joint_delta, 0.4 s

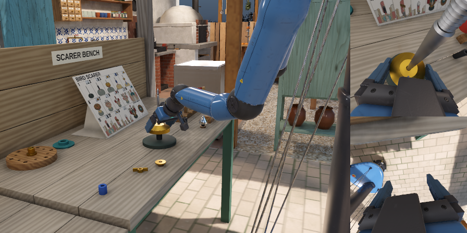R joints 72 27 79 0 -106 -72, 242 -704 126, 0 0 -100, 0 -100 0, 94. L joints -38 16 75 -4 -46 5, 566 -152 74, 58 -40 -71, -56 -83 0, 91. Torso joints 739. Base. Camera 77 982 464, 33 -90 -27, -94 -34 -2

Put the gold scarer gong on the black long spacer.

R500500501500500500500 L502501486501513499487 B500500500
